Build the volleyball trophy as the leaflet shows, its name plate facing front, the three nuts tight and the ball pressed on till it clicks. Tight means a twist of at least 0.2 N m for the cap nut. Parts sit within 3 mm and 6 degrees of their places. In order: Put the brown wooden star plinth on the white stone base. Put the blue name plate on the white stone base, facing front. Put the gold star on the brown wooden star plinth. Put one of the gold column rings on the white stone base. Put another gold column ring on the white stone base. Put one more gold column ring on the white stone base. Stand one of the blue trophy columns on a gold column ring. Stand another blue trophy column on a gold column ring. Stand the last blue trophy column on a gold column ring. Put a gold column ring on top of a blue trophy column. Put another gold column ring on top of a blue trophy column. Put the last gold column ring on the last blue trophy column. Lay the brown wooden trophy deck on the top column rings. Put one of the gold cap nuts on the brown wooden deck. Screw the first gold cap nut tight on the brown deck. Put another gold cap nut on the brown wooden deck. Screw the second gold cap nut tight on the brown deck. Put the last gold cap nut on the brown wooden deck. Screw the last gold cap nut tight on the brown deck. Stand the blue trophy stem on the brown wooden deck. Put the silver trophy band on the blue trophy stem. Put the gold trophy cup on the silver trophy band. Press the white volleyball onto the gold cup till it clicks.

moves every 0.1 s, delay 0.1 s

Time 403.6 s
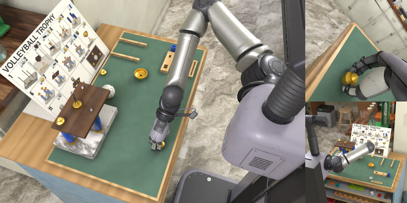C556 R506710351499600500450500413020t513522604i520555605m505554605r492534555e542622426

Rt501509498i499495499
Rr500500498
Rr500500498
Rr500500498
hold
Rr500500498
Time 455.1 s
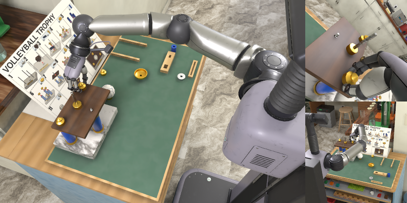C556 R439671388500600500451500413021t513522604i520556606m505555605r492534556e521630410

Rt501511497i499494498m500496498
hold
Rt501511497i499493498r500500498
Rr500500498
hold
Rr500500498
Rr500500498
Rt501512497r500500498
Ri499492498m499496499r500501498
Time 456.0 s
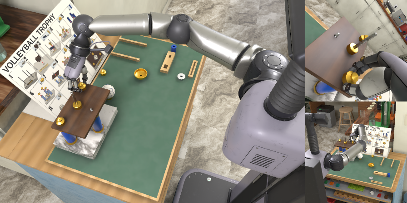C556 R439671388500600500451500413019t513523604i520556605m505555605r492534549e521630410

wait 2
Rt501513497m500496499r500501499
R501498498
hold
Rt500513496i499491498m500496498
Rt501514496
hold
Rm500495499
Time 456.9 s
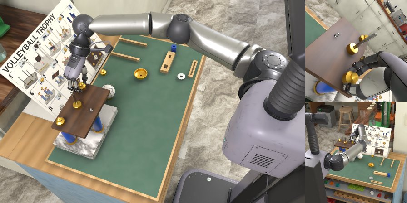C556 R439671388500600500451500413019t512524604i521555606m505554605r492536547e521630410

R501498498500503500500
R501498498500508500500
R501499498500516500500e512500514
R501499498501524500500
R501498498500530500500
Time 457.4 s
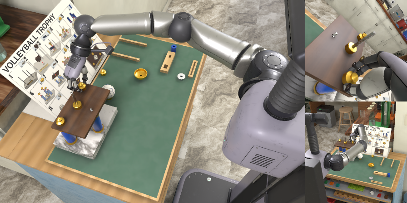C556 R439671388500600500443500418018t511524604i521555606m505554605r492536547e523630412

R501498499500532500500
R501498499500533501500
R501498499500533501500e512486509
R501498498500533500500t504514496
R501498498500533500500
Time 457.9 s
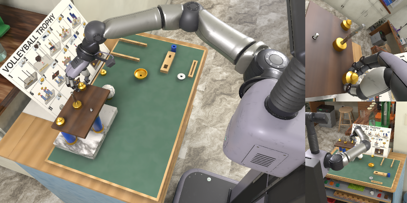C556 R439671388500600500412500452018t511524604i521555606m505554605r492536547e530625419

R500498498500534500500e501484498
R500498498500534500500
R500498498500534500500
R500498498500533500500t505515496i497491497
R500498498500533501500
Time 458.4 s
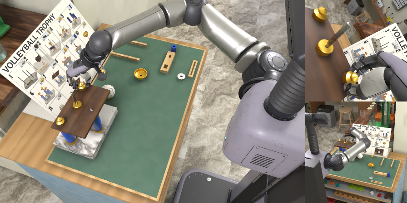C556 R439671388500600500400500506018t511524604i521555606m505554605r492536547e530617417

R500499498500534501500e489492487
R500499499500534500500
R500499498500534500500
R500499498500534500500
R500499498500534500500e483499478
